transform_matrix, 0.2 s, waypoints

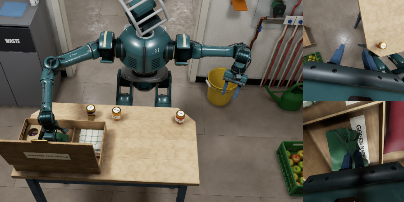R 510 -463 36, -2 0 -100, 100 -1 -2, 9. L 369 441 301, 34 -16 -93, -43 -90 0, 50. Base. Camera 1552 27 1586, -66 1 -75, -2 100 3
right matrix: 0.012 1.000 -0.024 0.510 1.000 -0.012 0.001 -0.463 0.000 -0.024 -1.000 0.036; gripper: 0.009
left matrix: 0.836 -0.428 0.344 0.369 -0.397 -0.904 -0.161 0.441 0.380 -0.002 -0.925 0.301; gripper: 0.050
base: 0.000 0.000 0.000

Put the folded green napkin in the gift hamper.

right matrix: -0.018 1.000 -0.025 0.508 1.000 0.018 0.000 -0.462 0.001 -0.025 -1.000 0.030; gripper: 0.005
left matrix: 0.836 -0.428 0.344 0.369 -0.397 -0.904 -0.161 0.440 0.380 -0.002 -0.925 0.301
